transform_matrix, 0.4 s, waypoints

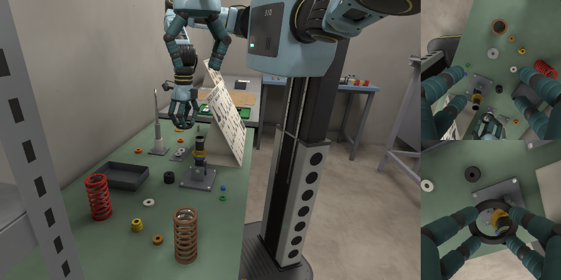R 369 -36 235, 1 0 -100, -76 -65 0, 30, tips 19 -20 129, 19 26 130, -19 25 130, -19 -19 130. L 403 264 465, 0 0 -100, 100 -8 0, 55, tips 19 36 131, 19 -36 131, -19 -36 131, -19 36 131. Base. Camera 522 731 511, -29 -87 -40, -95 30 3
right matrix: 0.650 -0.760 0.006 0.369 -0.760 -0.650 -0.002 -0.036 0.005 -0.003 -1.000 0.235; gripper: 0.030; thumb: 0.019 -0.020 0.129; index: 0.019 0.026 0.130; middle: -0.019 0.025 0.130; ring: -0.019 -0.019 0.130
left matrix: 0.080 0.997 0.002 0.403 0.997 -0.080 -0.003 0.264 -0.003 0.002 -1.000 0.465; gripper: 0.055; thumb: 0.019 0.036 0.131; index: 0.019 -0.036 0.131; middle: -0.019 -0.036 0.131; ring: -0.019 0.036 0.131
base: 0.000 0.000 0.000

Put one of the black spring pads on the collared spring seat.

right matrix: 0.733 -0.681 0.000 0.333 -0.681 -0.733 0.001 -0.018 0.000 0.000 -1.000 0.257; gripper: 0.015; thumb: 0.018 -0.003 0.122; index: 0.019 -0.006 0.117; middle: -0.019 -0.002 0.119; ring: -0.019 0.010 0.115
left matrix: 0.080 0.997 0.003 0.403 0.997 -0.080 -0.002 0.264 -0.001 0.003 -1.000 0.465; thumb: 0.019 0.035 0.131; index: 0.019 -0.035 0.131; middle: -0.019 -0.035 0.131
